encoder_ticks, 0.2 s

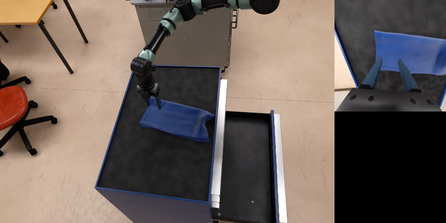R joints 59 78 -99 81 79 -80 -10, 517 -140 1038, 0 1 -100, -56 83 1, 46. Torso joints 787. Camera 748 535 1971, -23 -53 -82, -81 57 -15
2718,2933,927,2971,2951,1141,1932,46,787

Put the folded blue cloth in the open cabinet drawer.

2692,2917,930,2881,2943,1157,1878,46,787
